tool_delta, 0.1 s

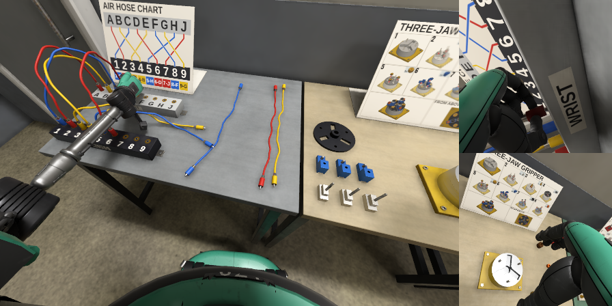R 519 51 127, 0 100 1, 58 -1 82, 96, tips 15 -12 123, 21 106 124, 4 106 125, -13 107 122, -28 104 102. L -419 412 600, -80 31 51, -53 2 -85, 1, tips 17 -35 106, 18 -58 108, 7 -45 63, -10 -43 56, -22 -42 51. Base. Head 5 48. Camera 473, -1 82 58, 100 1 0

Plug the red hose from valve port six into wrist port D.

R500500500 L509502504500500500499t503479486i505521484m500500500r500500500l500500500 B500500500 E500500
